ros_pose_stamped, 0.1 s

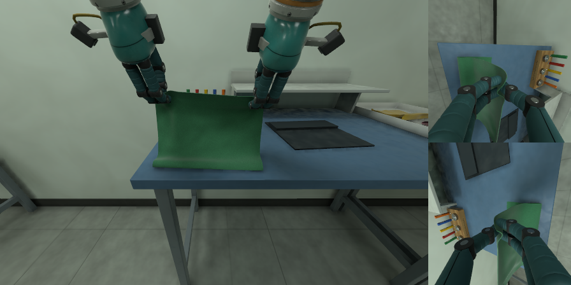R 510 -94 998, 52 2 -86, -86 3 -52, 0, tips 0 -6 146, 12 2 147, -12 4 147. L 516 112 1009, 52 -5 -85, 85 -3 52, 0, tips 0 7 146, 12 -5 148, -12 -4 146. Base. Head 0 29. Camera 199 0 1065, 88 0 -48, 0 -100 0
right_pose: {position: {x: 0.5096, y: -0.0938, z: 0.9980}, orientation: {x: -0.674, y: 0.689, z: -0.181, w: 0.197}}
right_gripper: {position: 0.0000}
right_thumb: {thumb_x: 0.0000, thumb_y: -0.0062, thumb_z: 0.1459}
right_index: {index_x: 0.0115, index_y: 0.0019, index_z: 0.1470}
right_middle: {middle_x: -0.0115, middle_y: 0.0037, middle_z: 0.1468}
left_pose: {position: {x: 0.5164, y: 0.1121, z: 1.0090}, orientation: {x: 0.695, y: 0.666, z: 0.177, w: 0.204}}
left_gripper: {position: 0.0000}
left_thumb: {thumb_x: 0.0000, thumb_y: 0.0066, thumb_z: 0.1463}
left_index: {index_x: 0.0115, index_y: -0.0047, index_z: 0.1475}
left_middle: {middle_x: -0.0115, middle_y: -0.0043, middle_z: 0.1465}
base: {forward: 0.0000, left: 0.0000, turn_left: 0.000}
head: {pan: 0.000, tilt: 0.498}

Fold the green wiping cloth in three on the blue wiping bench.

right_pose: {position: {x: 0.5135, y: -0.0942, z: 0.9939}, orientation: {x: -0.674, y: 0.689, z: -0.181, w: 0.197}}
right_thumb: {thumb_x: 0.0000, thumb_y: 0.0099, thumb_z: 0.1372}
right_index: {index_x: 0.0115, index_y: -0.0106, index_z: 0.1404}
right_middle: {middle_x: -0.0115, middle_y: -0.0082, middle_z: 0.1413}
left_pose: {position: {x: 0.5214, y: 0.1126, z: 1.0045}, orientation: {x: 0.694, y: 0.667, z: 0.177, w: 0.205}}
left_thumb: {thumb_x: 0.0000, thumb_y: -0.0106, thumb_z: 0.1375}
left_index: {index_x: 0.0115, index_y: 0.0100, index_z: 0.1407}
left_middle: {middle_x: -0.0115, middle_y: 0.0076, middle_z: 0.1408}
base: {forward: 0.0001, left: -0.0001, turn_left: 0.000}
